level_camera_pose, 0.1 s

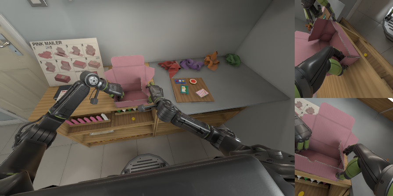R 5 458 388, -29 82 50, -2 -52 85, 76, tips 15 2 124, 22 92 126, 6 92 125, -10 40 66, -21 39 60. L -199 507 398, -20 95 25, -97 -17 -16, 4, tips 15 -36 124, 23 -55 124, 6 -55 123, -10 -43 56, -22 -42 51. Base. Head -8 52. Camera 541, 0 79 62, 100 0 0
R501615347471582550498448585076t500500500i500500500m500500500r500500500l500500500 L450627349480595525403483484004t500500500i500500500m500500500r500500500l500500500 B500500500 E500500

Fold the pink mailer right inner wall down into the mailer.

R497616347476587542485453587075i502499500 L450628349480595524403483485000t504471487i498509496m499508496
